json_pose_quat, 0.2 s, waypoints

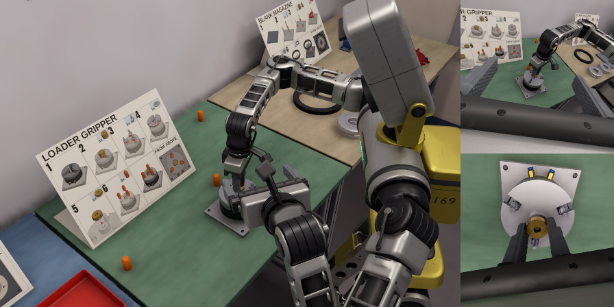R 412 -75 115, 0 0 -100, 22 97 0, 28. L 342 223 423, 37 -88 -30, -92 -40 5, 110. Base. Camera 306 822 990, 11 -76 -64, -99 -13 -1
{"right": {"position": [0.412, -0.075, 0.115], "rotation": [0.002, 0.112, 0.994, -0.002], "gripper": 0.028}, "left": {"position": [0.342, 0.223, 0.423], "rotation": [0.341, 0.683, -0.429, 0.483], "gripper": 0.110}, "base": [0.000, 0.000, 0.000]}

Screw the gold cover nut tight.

{"right": {"position": [0.411, -0.074, 0.116], "rotation": [0.002, 0.341, 0.940, 0.002], "gripper": 0.000}, "left": {"position": [0.341, 0.224, 0.424]}}
